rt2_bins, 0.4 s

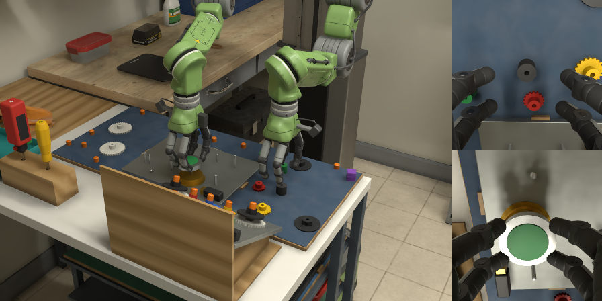R 603 65 77, 0 0 -100, -99 -12 1, 39, tips 19 -26 146, 18 29 146, -18 28 146, -18 -26 146. L 503 263 79, 0 -1 -100, 99 11 0, 62, tips 18 39 146, 18 -39 146, -18 -39 146, -18 39 146. Base. Camera 1470 883 793, -67 -54 -50, -63 78 -1

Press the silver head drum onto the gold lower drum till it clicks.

0 130 131 126 128 128 128 206 128 128 128 129 128 128 129 128 128 129 127 129 128 128 128 128 128 128 128 128 128 128 128 128 128 128 128 128 128 128 128 128 128 128
